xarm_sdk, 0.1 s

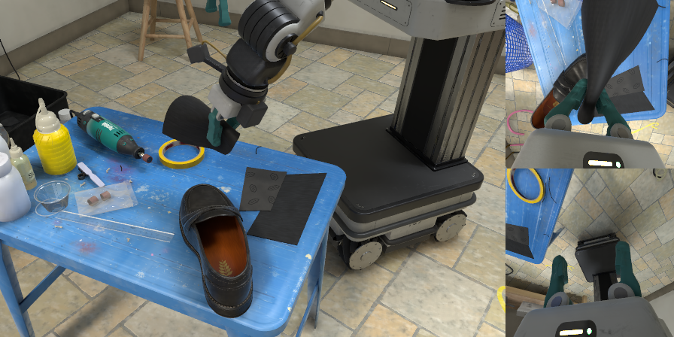R 505 -18 728, 0 0 -100, 0 -100 0, 72. L 618 318 659, 29 -26 -92, -91 -36 -19, 1. Camera 800 888 1051, -31 -73 -61, -93 38 1
right.set_servo_cartesian([505.4, -17.7, 728.2, 179.9, 0.1, 0.0])
right.set_gripper_position(850)
left.set_servo_cartesian([618.1, 318.4, 659.0, -168.6, -20.0, -72.5])
left.set_gripper_position(16)

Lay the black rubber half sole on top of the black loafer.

right.set_servo_cartesian([505.3, -18.0, 728.2, 180.0, 0.1, 0.0])
left.set_servo_cartesian([621.9, 357.6, 665.5, -164.6, -18.2, -75.1])
left.set_gripper_position(0)
